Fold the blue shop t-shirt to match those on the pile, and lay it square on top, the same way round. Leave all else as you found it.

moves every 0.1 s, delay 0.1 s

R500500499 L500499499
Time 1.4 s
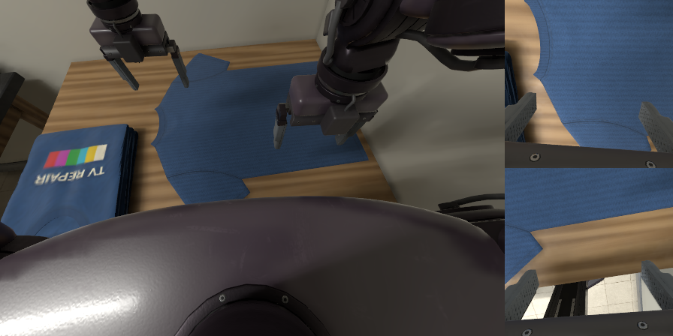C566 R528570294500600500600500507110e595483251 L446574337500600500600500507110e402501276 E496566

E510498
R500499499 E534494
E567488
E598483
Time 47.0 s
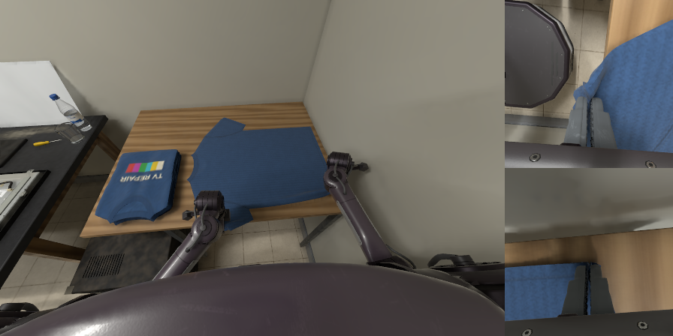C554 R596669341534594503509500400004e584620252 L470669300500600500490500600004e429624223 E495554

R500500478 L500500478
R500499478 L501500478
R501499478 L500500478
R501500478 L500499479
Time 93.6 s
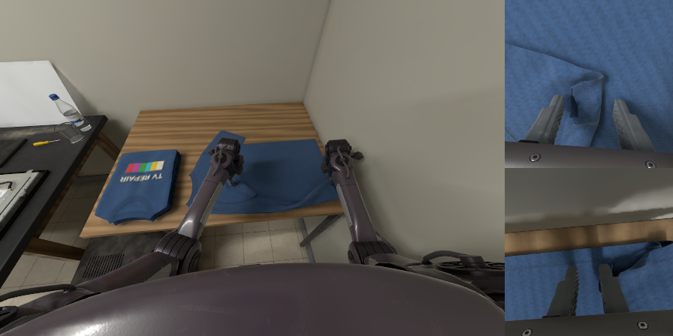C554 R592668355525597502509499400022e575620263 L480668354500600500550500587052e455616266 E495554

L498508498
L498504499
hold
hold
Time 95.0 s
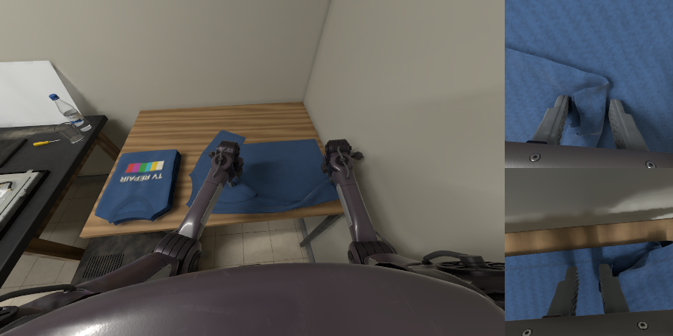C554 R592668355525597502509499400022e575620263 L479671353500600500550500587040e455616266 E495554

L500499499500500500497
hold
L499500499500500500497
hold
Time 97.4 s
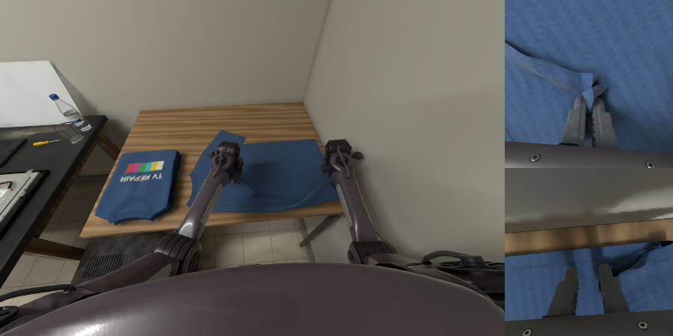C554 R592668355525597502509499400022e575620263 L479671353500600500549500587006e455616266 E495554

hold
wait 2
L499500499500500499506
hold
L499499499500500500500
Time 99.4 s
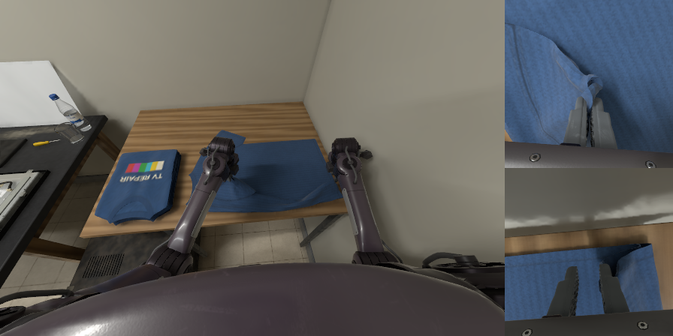C554 R593659351526596508509506401022e577621257 L476657348499600508544493589004e449620259 E495554

R501487489503500500500 L492478483504496500500e492505486
R501486487504500500500 L492477480505496500500
R501486485505500500500 L492476477506496500500
R501487483505500500500 L491477474506496500500
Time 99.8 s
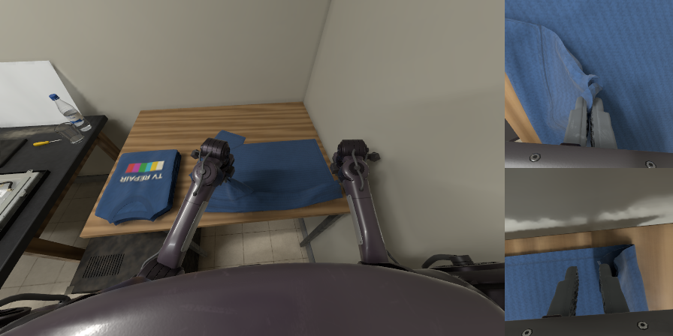C554 R593653346525596514509512401022e577622252 L473646340498599517539485591004e445623252 E495554

R502489482504500501500 L492479472505496499500
R502491482504500501500 L493482471505496499500
R501493483504500500500e492503481 L495488472505496500500
R501496484504500500500 L496494473504497500500
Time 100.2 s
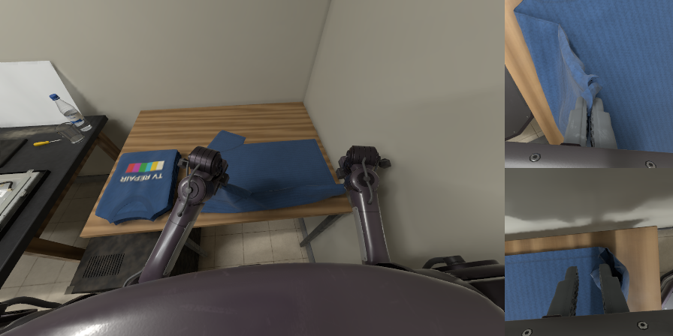C554 R594649340524595519509518402022e575623243 L470638330498597524534478592004e437624242 E495554

R501498484503500500500 L497497473503498500500
R500499484 L498499474502498500500
R501499485501500500500 L499500475501498499500
R501499486 L500500475
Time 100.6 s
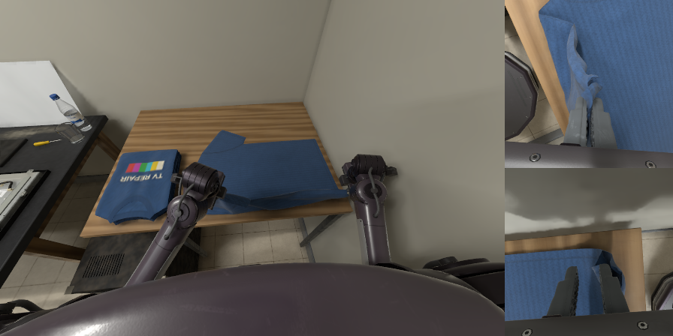C554 R595648333524594523509522403022e573624235 L469637317497596529530473592004e428624234 E495554

R501500486502501500500 L500500476501499500500
R500500487 L500500478501498500500
R500500488 L500500480
R500500489 L500499482501499499500
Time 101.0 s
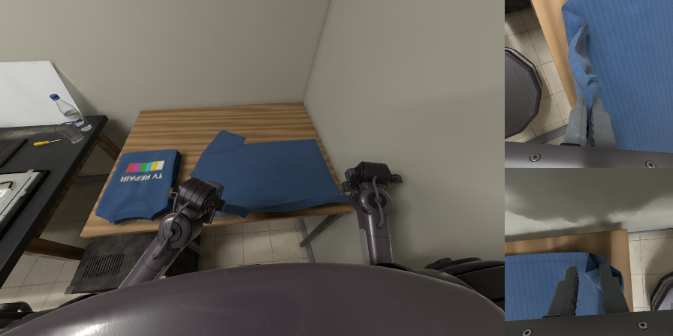C554 R596648327525594525508523403022e571623228 L469637307497595530527472592004e420622227 E495554

R500499491501500501500 L501499483
R501500492 L501500485
R500500495501500500500 L500500491
L499499497500499500500
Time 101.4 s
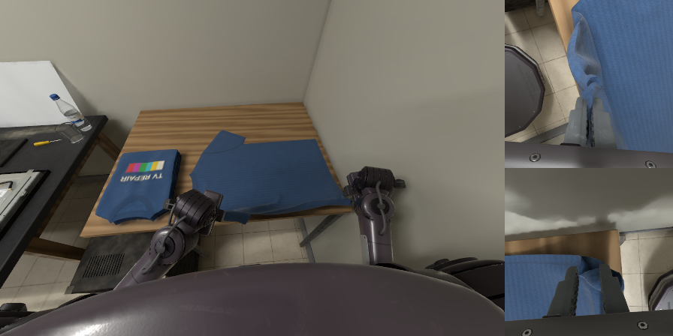C554 R596648324524594525508524403022e568623225 L470637301497595531527471592004e415619223 E495554

R500499499
hold
hold
hold
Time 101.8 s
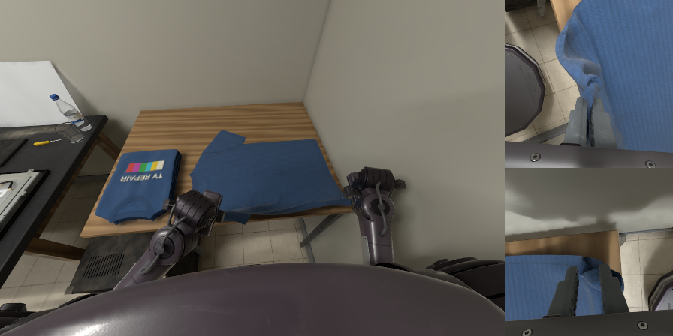C554 R596648323524594525508524403022e568623224 L470637301497595531526471592004e414619223 E495554

R499499501 L499500503
R499500504500500500500 L498500509499500500500
R499500507499500500500 L497500512
R500499508 L497500513499500500500
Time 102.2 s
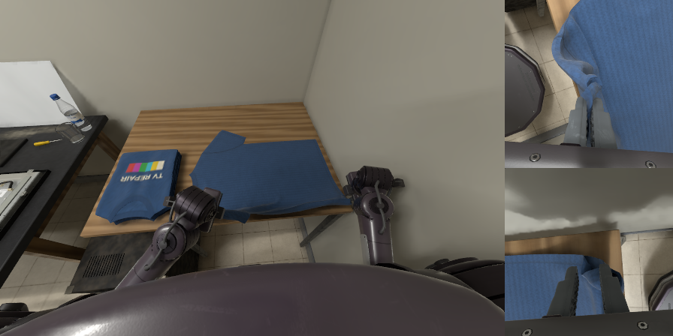C554 R596648325525594525509523403022e569623225 L469637304497595530526472592004e417620224 E495554

R500499509499500501500 L497501514499500500500
R499500509498500500500 L496502515499500500500
R498500510498500500500 L496502517499500500500
R498500511 L496502518498500499500
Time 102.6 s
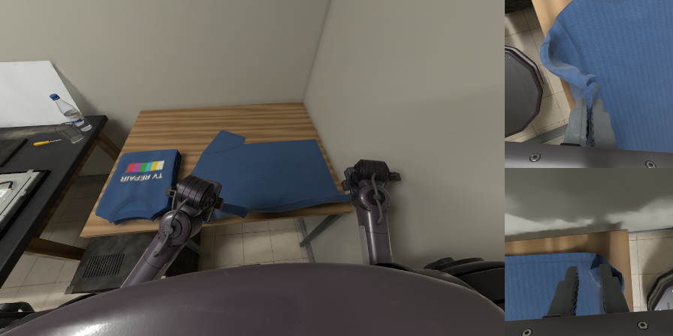C554 R596649329525594522509520402022e571624230 L468638310497596528526474593004e422622227 E495554

R499501511499500501500 L496503519498500499500
R499501512498500500500 L497504519498500500500
R498502513497500500500 L497505519497500500500
R498503513497500500500 L496507520495500500500
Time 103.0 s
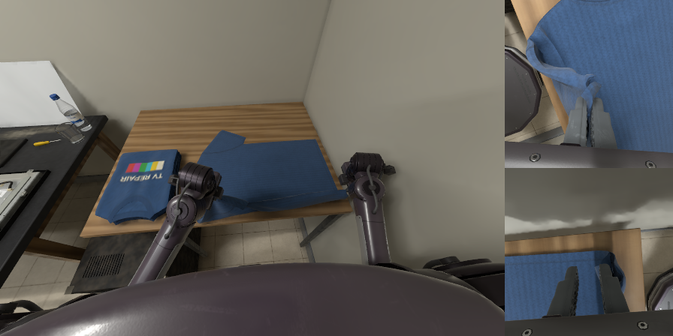C554 R595649335524595519509517402022e573624237 L466640319498597524526477594004e430624232 E495554

R498505514497500500500 L496510521494499500500
R498506515496500500500 L496512522494499499500
R498507515496500500500 L497514521494500499500
R498509514497500500500 L497516519494500499500
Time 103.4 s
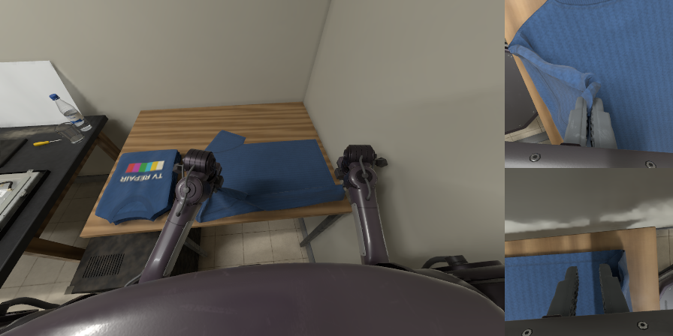C554 R595652341524596513509511401022e576623246 L465645329499599514526486596004e437625241 E495554

R498509512497500499500 L497516517494500500500
R498509511496500499500 L498516515494500500500
R498509509497500500500 L498516513494500499500
R498510508498500500500 L498516511494500499500
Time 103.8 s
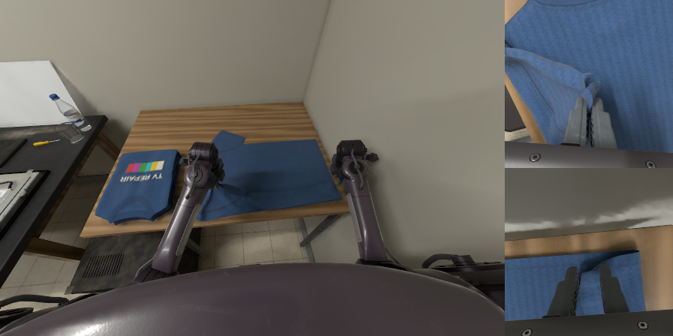C554 R594657347525596507509505400022e577622253 L464652336499600504526496597004e443623249 E495554

R498510507 L498515509494500499500
R498510506499500500500 L498515508493500499500
R498510504 L499515507494500499500
R498510504499500500500 L499514506494500500500
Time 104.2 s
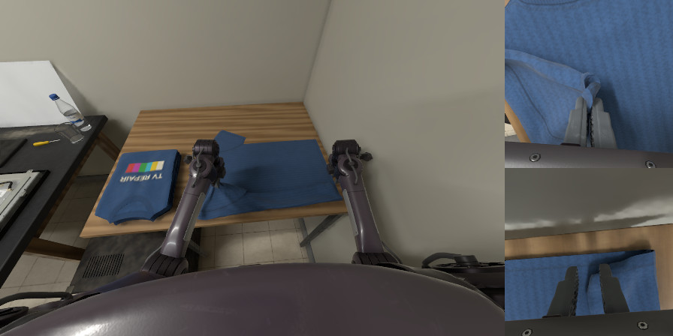C554 R594662350525597505508503400022e577621257 L464659341501600494526506596004e447621256 E495554

R499509503499499500500 L499513504495500500500
R499508503499499500500 L499512504495500500500
R498508501499500500500 L499511503496500499500
R498507501 L499509502497500499500
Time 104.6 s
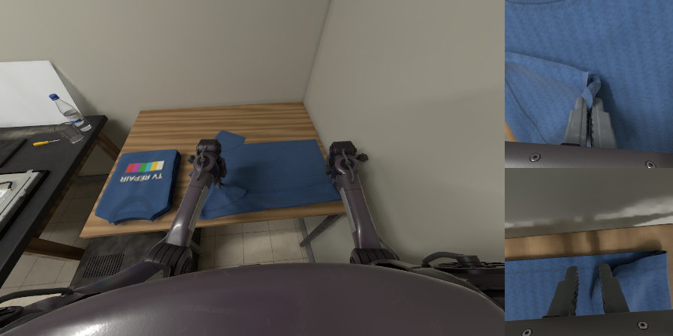C554 R593666352525597503509501400022e576621259 L464666343501599485526514596004e449619261 E495554

R499503500 L499505500
hold
L499499498500500500500
hold
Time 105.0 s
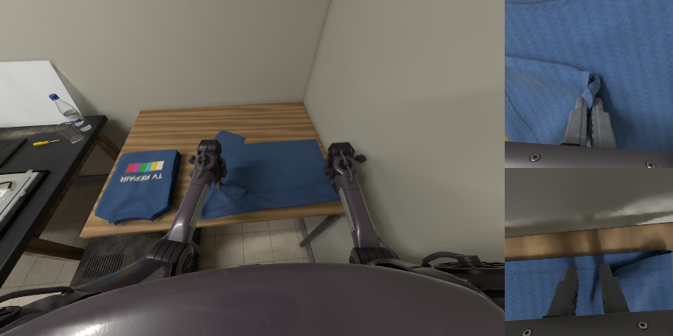C554 R593668352525597503509501400022e576620260 L464668344502599484526515595004e450618263 E495554

hold
L500500501499500500500
L500501503
L500501505499500500500
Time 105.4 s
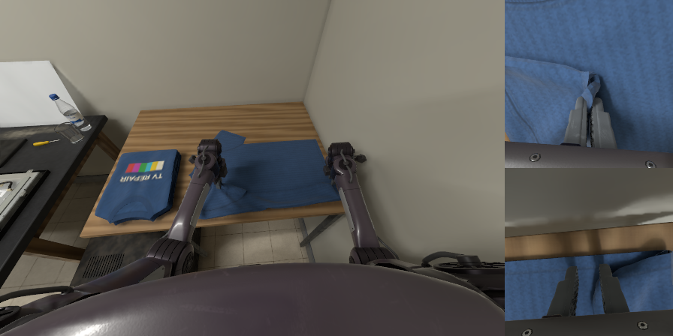C554 R593668352525597503509501400022e576621260 L464668344502598482526517595004e450618264 E495554

L500501506499500500500
L501501506498500500500
L501501506
L501501506499500500500
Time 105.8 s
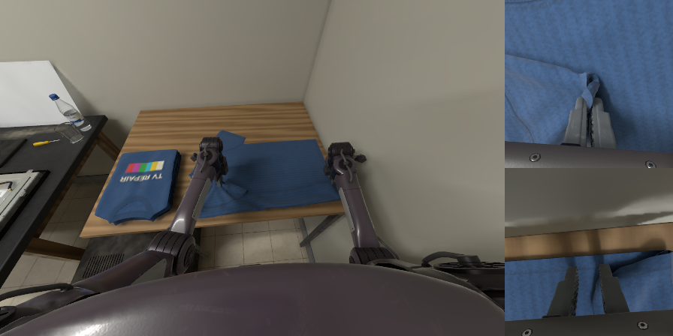C554 R593668352525597503509501400022e576620260 L464669347501598480526519595004e451615268 E495554

L501501505499500500500
L500500503
L499499501
R499499499
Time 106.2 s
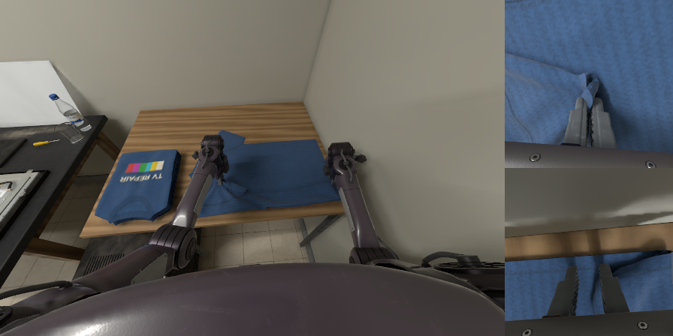C554 R593668352525597503509501400022e576621260 L465669349501598479526520594004e452613271 E495554

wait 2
L499500499501500500540
L499500500502500500500
L499499501504500500500
L500498501505500500500
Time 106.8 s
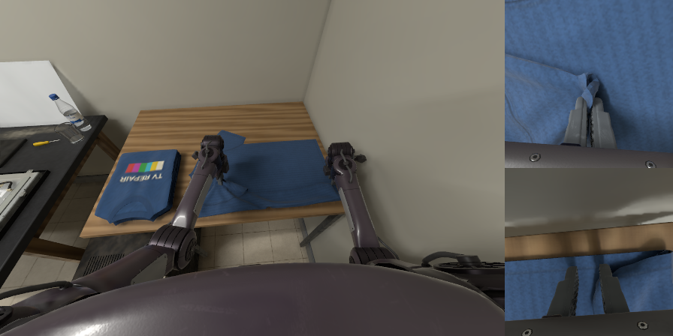C554 R593668352525597503509501400022e576620260 L465669350501598480526519595004e452614270 E495554

L500498502505500500500
L500498503506500500500
L501497505507500500500
L501496507508500501500
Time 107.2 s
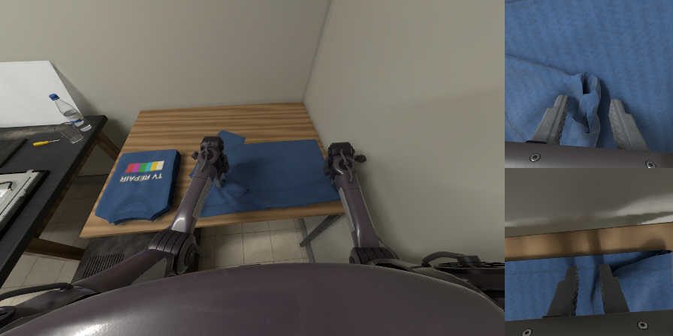C554 R593668352525597503509501400022e576620260 L465669351501599487526512596044e451615268 E495554

L502494507508500501500
L502492506508500500500
L502489504507500500500
L502487502505500501500
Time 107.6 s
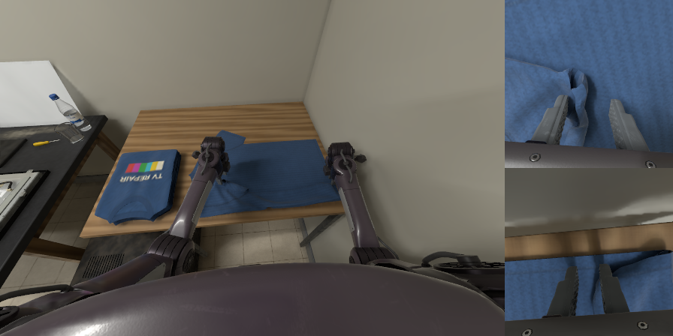C554 R593668352525597503509501400022e576620260 L466667354500600499526501597044e450617265 E495554

L502485502504500501500
L501484502504500500500
L501484501504500500500
L501487500503500500500
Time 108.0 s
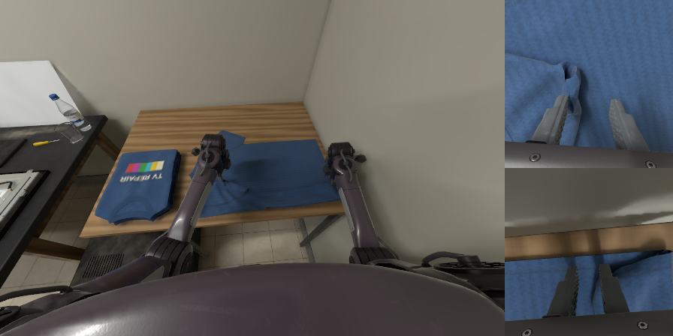C554 R593668352525597503509501400022e576620260 L467660356499600507526493596044e449618264 E495554

L500492499
hold
hold
hold
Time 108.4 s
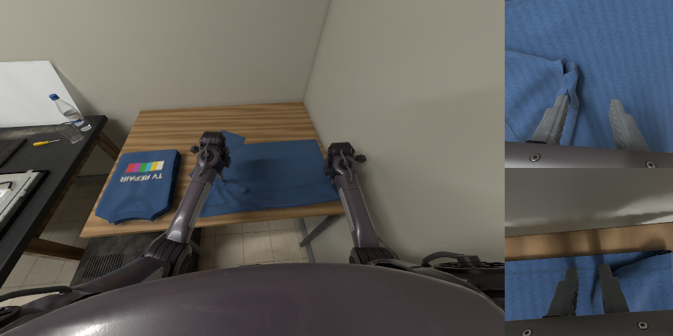C554 R593668352525597503509501400022e576620260 L468657356499599510526491596044e448618264 E495554

R499499499
R497499499 B501500497
R495499500500499500500 B503501494
R493499501500498500500 B504501492
R490499501500497500500 B505501490
